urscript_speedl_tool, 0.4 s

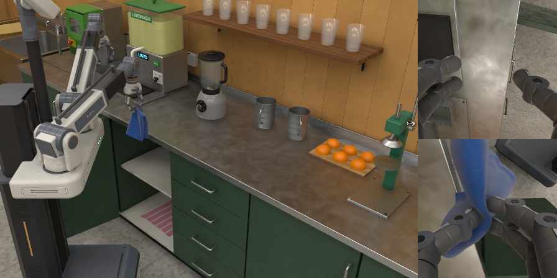R -374 1008 2111, -1 100 0, -79 -1 -61, 1, tips 0 -13 145, 12 6 146, -12 4 146. L -573 861 2438, 5 97 22, -69 19 -70, 50, tips 0 34 145, 12 -33 146, -12 -33 146. Camera 2073, 0 49 87, 100 -1 0

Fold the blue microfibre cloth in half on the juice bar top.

speedl(in_tool([0.025, 0.051, 0.116, 0.02, -0.01, -0.01]), a=5) # right
rq_move(255) # right
set_thumb([0.000, 0.000, 0.000]) # right
set_index([0.000, 0.000, 0.000]) # right
set_middle([0.000, 0.000, 0.000]) # right
speedl(in_tool([0.000, 0.000, 0.000, 0.00, 0.00, 0.00]), a=5) # left
rq_move(152) # left
set_thumb([0.000, 0.000, 0.000]) # left
set_index([0.000, 0.000, 0.000]) # left
set_middle([0.000, 0.000, 0.000]) # left
